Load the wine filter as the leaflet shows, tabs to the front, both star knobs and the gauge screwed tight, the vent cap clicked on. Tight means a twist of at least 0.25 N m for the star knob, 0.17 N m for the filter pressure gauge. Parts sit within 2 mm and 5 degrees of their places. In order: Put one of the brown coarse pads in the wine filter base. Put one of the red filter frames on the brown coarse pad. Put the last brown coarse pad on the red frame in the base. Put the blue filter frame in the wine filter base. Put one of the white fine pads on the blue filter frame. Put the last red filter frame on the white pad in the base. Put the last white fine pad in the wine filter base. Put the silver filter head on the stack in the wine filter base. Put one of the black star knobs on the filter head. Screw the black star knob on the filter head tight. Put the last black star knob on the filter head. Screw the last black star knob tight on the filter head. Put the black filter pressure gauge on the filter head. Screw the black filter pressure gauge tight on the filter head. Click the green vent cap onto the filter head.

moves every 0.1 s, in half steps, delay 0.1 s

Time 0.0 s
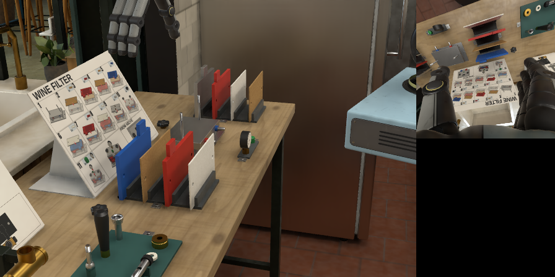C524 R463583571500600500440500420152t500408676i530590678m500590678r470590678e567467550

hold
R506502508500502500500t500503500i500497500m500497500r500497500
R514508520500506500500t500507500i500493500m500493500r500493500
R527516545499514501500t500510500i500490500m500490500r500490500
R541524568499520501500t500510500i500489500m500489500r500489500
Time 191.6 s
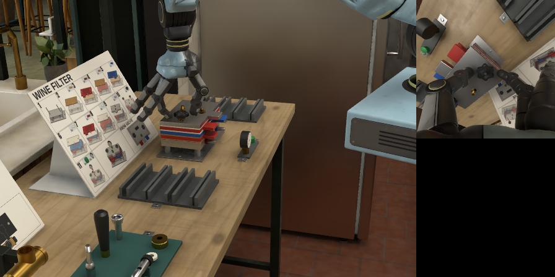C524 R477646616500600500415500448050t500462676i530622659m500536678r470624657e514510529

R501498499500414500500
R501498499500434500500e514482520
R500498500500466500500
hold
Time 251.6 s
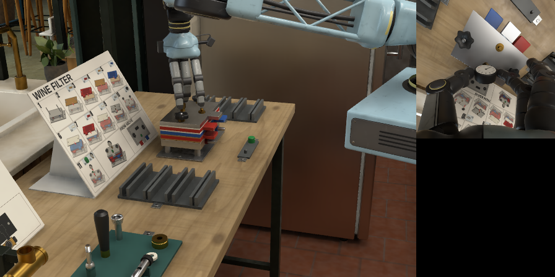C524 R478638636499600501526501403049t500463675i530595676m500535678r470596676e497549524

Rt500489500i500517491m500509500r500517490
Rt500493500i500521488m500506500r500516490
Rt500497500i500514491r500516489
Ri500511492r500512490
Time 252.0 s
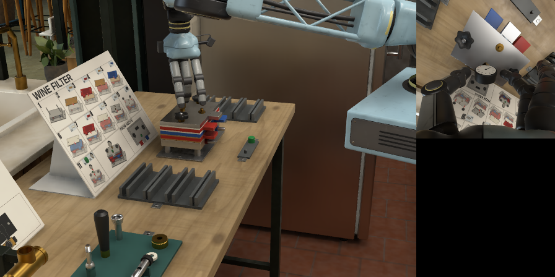C524 R478638636499600501526501403064t500455675i530616664m500543678r470615665e497549524

R500500500500490500500i500508494r500509493
R501502501500464500500i500506495
R501504501500438500500i500504497r500505496e502492507
R501502501500420500500
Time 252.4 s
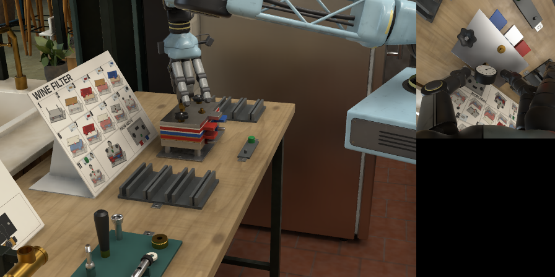C524 R478638637499600501547501412064t500455675i530624658m500543678r470623659e498548524

R500502500500414500500r500502498e504482504
R500498500500412500500
R500500500500412500500e506480505
R500500500500412500500
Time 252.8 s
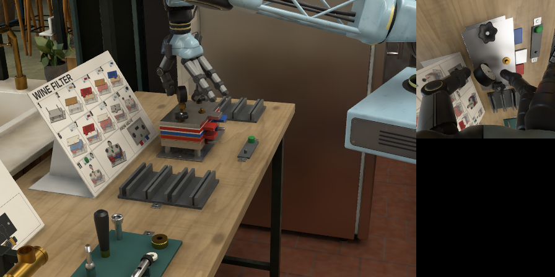C524 R478638637499600500590501456064t500455675i530625657m500543678r470624657e499543526

R500500500501412499500e506480505
R500498500501410499500
R500498500500410500500e508476509
R501500501500412500500
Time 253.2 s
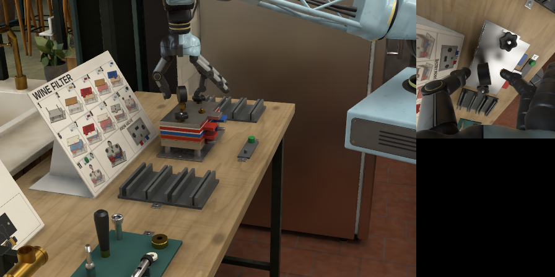C524 R478638637499600500598501518064t500455675i530625657m500543678r470625657e500538528

R501500501500412500500e508478509
R500498500500412500500
R500500500500412500500e509476511
R499498501500412500500
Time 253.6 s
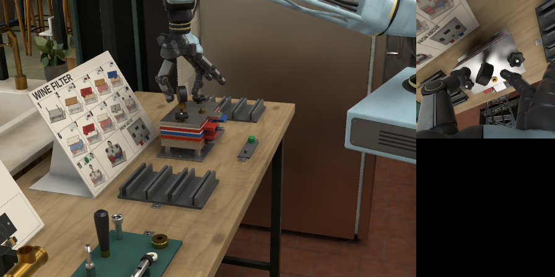C524 R478638637499600500569501572064t500455675i530625657m500543678r470625657e502533530

R500500500500410500500e512474511
R500498500500408500500
R500500500500408500500e514472515
R499500501500408500500
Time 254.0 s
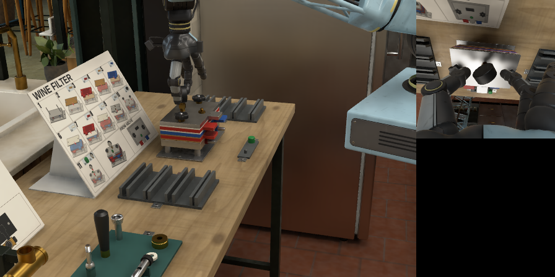C524 R478638637499600500511500599064t500455675i530625657m500543678r470625657e505527533

R500500500500408500500e514472515
R500498500500408500500
R499498499500408500500e516472515
R499500499500408500500
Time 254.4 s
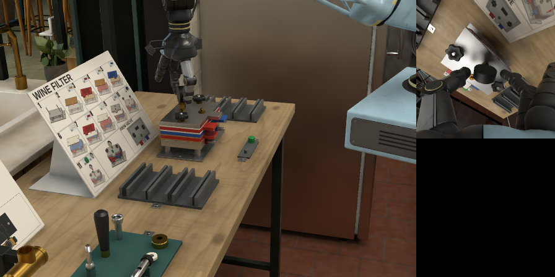C524 R477638637499600500448500585064t500455675i530625657m500543678r470625657e508521537

R501500499501408499500
R500498500500408500500e520470520
R500498500500408500500
R499500499500406500500e520472523
